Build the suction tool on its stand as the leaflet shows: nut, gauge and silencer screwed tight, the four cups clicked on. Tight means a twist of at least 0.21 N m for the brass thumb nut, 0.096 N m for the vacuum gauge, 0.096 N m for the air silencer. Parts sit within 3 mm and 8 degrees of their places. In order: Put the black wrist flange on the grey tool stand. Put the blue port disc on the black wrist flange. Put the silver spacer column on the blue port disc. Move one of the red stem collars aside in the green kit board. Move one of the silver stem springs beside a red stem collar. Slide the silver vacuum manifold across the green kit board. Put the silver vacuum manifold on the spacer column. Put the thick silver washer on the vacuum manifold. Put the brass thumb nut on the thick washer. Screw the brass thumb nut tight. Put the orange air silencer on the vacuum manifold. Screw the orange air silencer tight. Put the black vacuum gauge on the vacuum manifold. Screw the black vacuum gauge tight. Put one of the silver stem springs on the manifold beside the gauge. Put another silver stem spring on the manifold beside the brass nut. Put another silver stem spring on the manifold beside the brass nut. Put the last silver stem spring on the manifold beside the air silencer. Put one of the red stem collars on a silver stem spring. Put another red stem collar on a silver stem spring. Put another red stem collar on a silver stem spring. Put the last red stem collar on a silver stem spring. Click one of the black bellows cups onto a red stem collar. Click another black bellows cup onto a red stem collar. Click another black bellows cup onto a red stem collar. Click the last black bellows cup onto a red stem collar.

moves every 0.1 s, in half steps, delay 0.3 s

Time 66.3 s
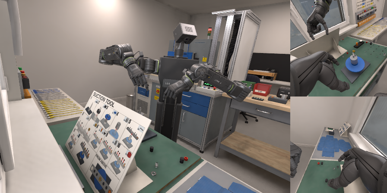C516 R501536424544589514529500404039t513504604i513575605m505537562r492533555l482533550e437509504 L537554448482592535589500545038t513495605i513427605m505463562r491466555l482468550e634540457

R503554503e501552498 L501554502e500554500
R503552503e501552498 L501552502e500554500
R503550503e501552496 L501550502e500554500
R501550502e501552496 L501550502e500552500
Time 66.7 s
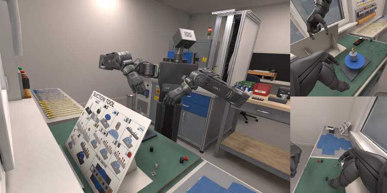C516 R501546423544589514529501404039t513504604i513575605m505537562r492533555l482533550e437518504 L537564447482592535589500545038t513495605i513427605m505463562r491466555l482468550e634549457

R501548502e501550496 L501548502e500550500
R501546502e501548496 L503548503e500550500
R503546503e501548496 L503546503e500550500
R503546503e501548496 L504546501e500548500
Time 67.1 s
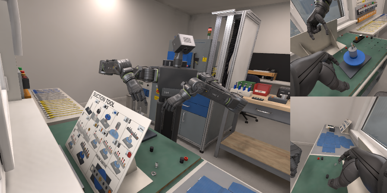C516 R501554424544589514529500404039t513504604i513575605m505537562r492533555l482533550e437527504 L537571447482592535589500545038t513495605i513427605m505463562r491466555l482468550e634557457

R504546501e501548496 L502546501e498548499
R502548501e501548496 L502548501e498548499
R502546501e501548496 L501546502e498548499
R501546502e501548498 L501546502e500548500
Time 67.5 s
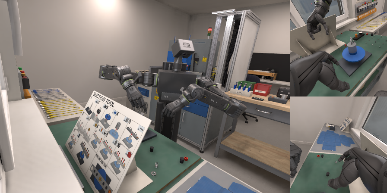C516 R501563424544589514529500404039t513504604i513575605m505537562r492533555l482533550e437535504 L537581448482592535589500545038t513495605i513427605m505463562r491466555l482468550e634566457

R501544502e501546498 L501546502e500548500
R501544502e501546498 L501544502e498548499
R501544502e501546496 L501546502e500548500
R503544503e501546496 L501544502e500546500
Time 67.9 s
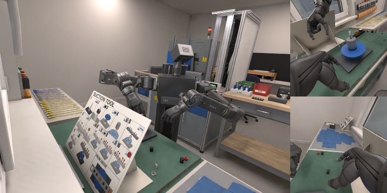C516 R501571424544589514529500404039t513504604i513575605m505537562r492533555l482533550e437542504 L537588447482592535589500545038t513495605i513427605m505463562r491466555l482468550e634573457

R503542503e501544496 L501542502e500544500
R503534503e503540497 L502534501e499540498
R501524502e503534497 L502524501e499532498
hold
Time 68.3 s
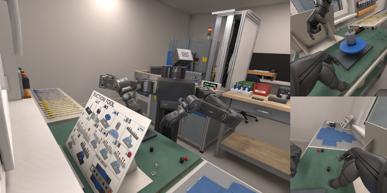C516 R501578424544589514529500404039t513504604i513575605m505537562r492533555l482533550e437550504 L537596447482592535589500545038t513495605i513427605m505463562r491466555l482468550e634581457

R502502501
L503500503
hold
hold
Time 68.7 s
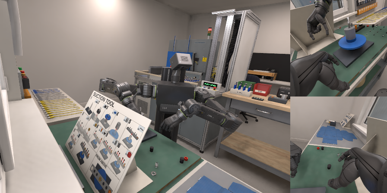C516 R501583424544589514529500404039t513504604i513575605m505537562r492533555l482533550e437556504 L537601447482592535589500545038t513495605i513427605m505463562r491466555l482468550e634586457

R501500502
R498500506500502500500t500502500i500498500
R480494526502510494500t500508500i500492500
R458490548506522487500t500512500i500488500
R439486564507532481500t500511500i500488500
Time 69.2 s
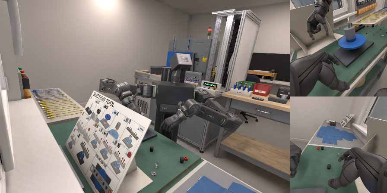C516 R501583424544589514529500404039t513504604i513575605m505537562r492533555l482533550e437556504 L537601447482592535589500545038t513495605i513427605m505463562r491466555l482468550e634586457

R425488569508540479500t500502500i500497500
R418496556505544483500t501514498i501485497m500500499r500501499l500500499
R412504540504546487500t500501500i500497500m500500501r500500501l501500500
R406514524502546492500t500502500m500500501r500500501
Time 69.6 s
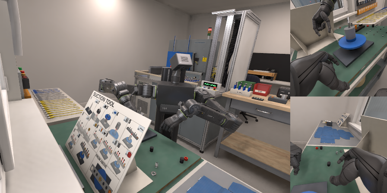C516 R497582428548587512522501403026t513513604i513565606m505537562r492533555l482533550e434559513 L537601447482592535589500545038t513495605i513427605m505463562r491466555l482468550e634587457

R401520512501546498500r500500501l500500501
R398524507500548500500
R397524505501548502500
R398524503501548502500
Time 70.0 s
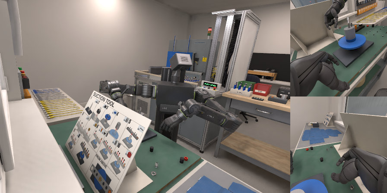C516 R482582436559581499495502400015t513520604i513557605m505537562r492534556l482533550e431564529 L537601448482592535589500545038t513495605i513427605m505463562r491466555l482468550e634587457

R398522503499548502500e504518536
R398522501499548502500e504518532
R398522501499548502500e503516528
R398522501499548502500e503512519
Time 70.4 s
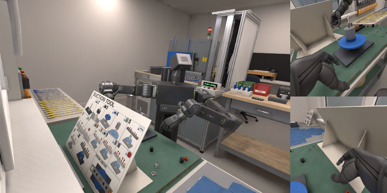C516 R467585437557581485471503404017t513519604i513559605m505537563r492534556l482533550e430568538 L537601447482592535589500545038t513495605i513427605m505463562r491466555l482468550e634587457

R399522499499548502500e502508515
R399522499499548502500e502506509
R399520499499550502500
R399520499501550504500
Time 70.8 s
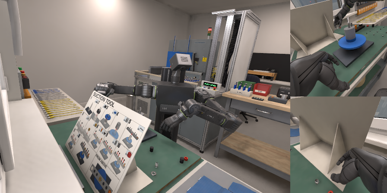C516 R449589436551581471447503415017t513519604i513559605m505537563r492534556l482533550e431571543 L537601447482592535589500545038t513495605i513427605m505463562r491466555l482468550e634587457

R399522497501550504500
R399522497501548504500
R400524495499548502500
R400524495499548502500
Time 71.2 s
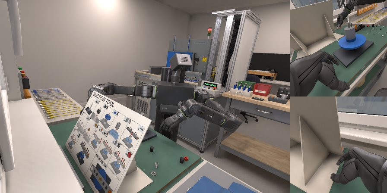C516 R432593436541581458426503433017t513519604i513559605m505537563r492534556l482533550e431571545 L537601447482592535589500545038t513495605i513427605m505463562r491466555l482468550e634587457

R400524495499550502500
R402524496499550502500
R401522498499550504500
R409518500499548504500
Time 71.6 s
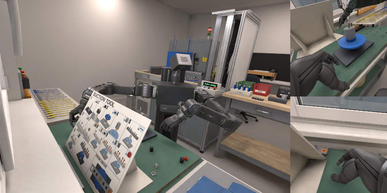C516 R415597435527582449411502455017t513519604i513559605m505537563r492534556l482533550e431570543 L537601447482592535589500545038t513495605i513427605m505463562r491466555l482468550e634587457

R415512501497548503500
R427504503495548503500
R434498505493550502500
R442490507491550504500
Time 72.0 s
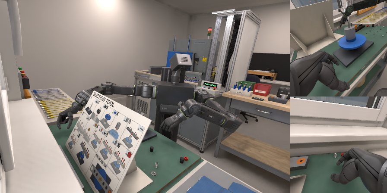C516 R396602434510582443401502484017t513519604i513559605m505537563r492534556l482533550e430569537 L537601447482592535589500545038t513495605i513427605m505463562r491466555l482468550e634587457

R446486506491548504500
R453488504491544504500
R460492501493538504500
R472502496493526502500
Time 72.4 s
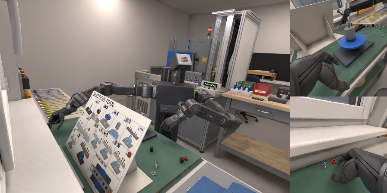C516 R383602435494580440401501511017t513519604i513559605m505537563r492534556l482533550e430568532 L537601447482592535589500545038t513495605i513427605m505463562r491466555l482468550e634587457

R483512493497516503500
R494514492
hold
hold
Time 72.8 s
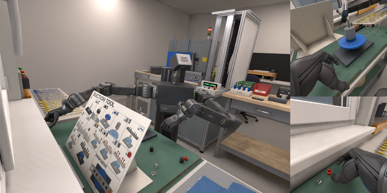C516 R376601435480577440405500531017t513519604i513559605m505537563r492534556l482533550e431567526 L537601447482592535589500545038t513495605i513427605m505463562r491466555l482468550e634587457

hold
R501496502
hold
R499502498
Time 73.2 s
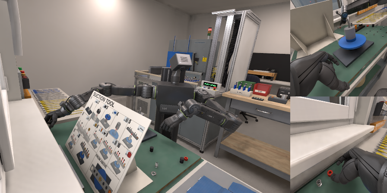C516 R374603434477576440407500536017t513519604i513559605m505537563r492534556l482533550e431567524 L537601447482592535589500545038t513495605i513427605m505463562r491466555l482468550e634587457

R495516486
R492528477
R488534474498500499500
R492530477
R495524486
R500516494
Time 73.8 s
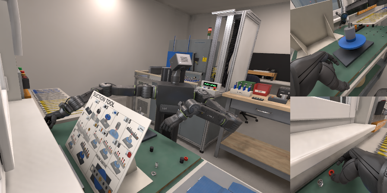C516 R373606432477577440407500536017t513519604i513559605m505537563r492534556l482533550e431567521 L537601447482592535589500545038t513495605i513427605m505463562r491466555l482468550e634587457

R500512500
R500508500
hold
hold
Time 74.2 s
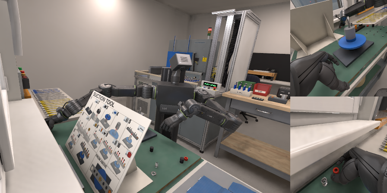C516 R372610429477576439407500536017t513519604i513559605m505537563r492534556l482533550e432568517 L537601447482592535589500545038t513495605i513427605m505463562r491466555l482468550e634587457

R503498503
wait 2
R503498503t500502500i500497500
R506498502t500505500i500495500
Ri500495500
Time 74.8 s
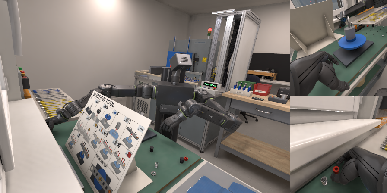C516 R372612429477576439407500536017t513519604i513559605m505537563r492534556l482533550e432568516 L537601447482592535589500545038t513495605i513427605m505463562r491466555l482468550e634587457

Rt500504500i500495500
Rt500504500
hold
Rt499501500i500496499m500500499r500500499l500500499
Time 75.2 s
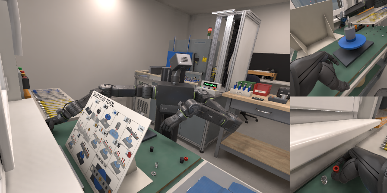C516 R372612429477576439407500536011t513523604i513555606m505537563r492534556l482533550e432568517 L537601447482592535589500545038t513495605i513427605m505463562r491466555l482468550e634587457

Rt499501500i500495499m500500498
Rr500500498l501500498
R503496503
R503490503m500500499
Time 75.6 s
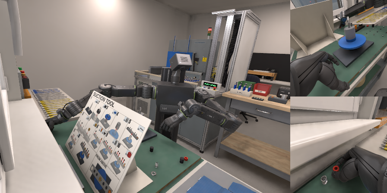C516 R372612429477576439407500536007t513525604i513553606m505537562r492534555l482533550e432568517 L537601447482592535589500545038t513495605i513427605m505463562r491466555l482468550e634587457

R503482503
R504474509
R508470515
R509470521
R510472524
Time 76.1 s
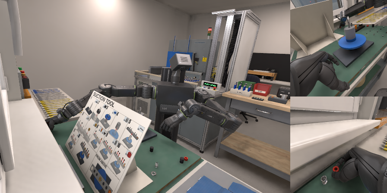C516 R372611429477576439407500536007t512524605i513551606m505537560r492534554l483533548e432568517 L537601447482592535589500545038t513495605i513427605m505463562r491466555l482468550e634587457

R508478517
hold
Rt501503499i500498499
hold
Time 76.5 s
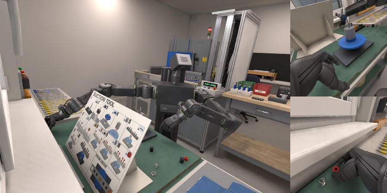C516 R373607431477576439407500536007t512524605i513551606m505537560r492534554l483533548e432568521 L537601447482592535589500545038t513495605i513427605m505463562r491466555l482468550e634587457

hold
hold
hold
hold
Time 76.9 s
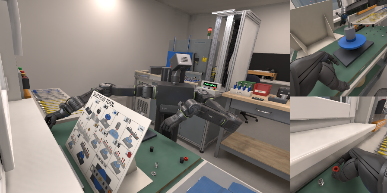C516 R374605433477576439407500536007t513524605i513551605m505537560r492534554l483533548e431568522 L537601447482592535589500545038t513495605i513427605m505463562r491466555l482468550e634587457

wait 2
R512494501500484500500
R524490503500470500500
R534488503500458500500
R540486507500452500500
R540486511500450500500
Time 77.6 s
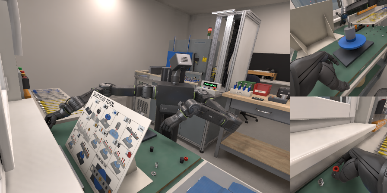C516 R374605433478576439406500535007t513524604i513552605m505537560r492534554l483533548e431568522 L537601447482592535589500545038t513495605i513427605m505463562r491466555l482468550e634587457

R541484517500450500500
R539482532498452499500
R539480546498452499500
R537480560496450501500e510514586
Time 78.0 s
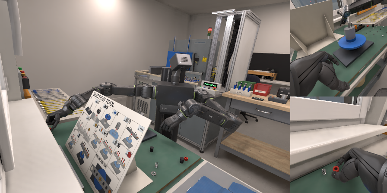C516 R380604433494576436401500510007t513524604i513552605m505537560r492534554l483533548e430568531 L537601447482592535589500545038t513495605i513427605m505463562r491466555l482468550e634587457

R539480569496450501500e512516586
R540484571496450501500e516518585
R545490570496450499500e518516578
R548500567498450499500e520518570
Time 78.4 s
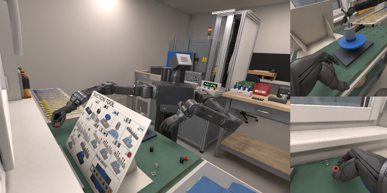C516 R386601438509576436401500487007t513524604i513551605m505537560r492534554l483533548e431569542 L537601447482592535589500545038t513495605i513427605m505463562r491466555l482468550e634587457

R551510564500450500500e519522557
R552522558500450500500
R555530555502450499500
R557536551502452499500
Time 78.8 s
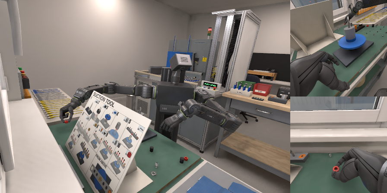C516 R394599450528575440410499457007t513525604i513551605m505537560r492534554l483533548e434572556 L537601447482592535589500545038t513495605i513427605m505463562r491466555l482468550e634587457

R554536546504454499500
R540526534502468501500
hold
R510504509501492498500
